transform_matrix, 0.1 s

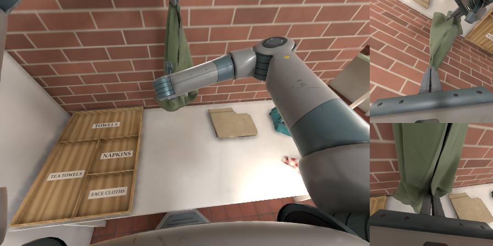R 719 -49 1131, 76 -25 -60, -32 -95 0, 5. L 737 -44 1487, 70 0 -71, -40 82 -40, 3. Base. Head -7 51. Camera 134 -9 1570, 63 -7 -78, -11 -99 0
right matrix: 0.570 -0.316 0.758 0.719 -0.191 -0.949 -0.252 -0.049 0.799 -0.001 -0.601 1.131; gripper: 0.005
left matrix: -0.585 -0.402 0.705 0.737 -0.569 0.822 -0.003 -0.044 -0.578 -0.403 -0.710 1.487; gripper: 0.003
base: 0.000 0.000 0.000
head: -0.114 0.884

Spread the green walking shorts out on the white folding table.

right matrix: 0.569 -0.316 0.759 0.719 -0.191 -0.949 -0.252 -0.049 0.800 -0.001 -0.600 1.131; gripper: 0.006
left matrix: -0.583 -0.402 0.706 0.737 -0.570 0.822 -0.003 -0.044 -0.579 -0.404 -0.708 1.487
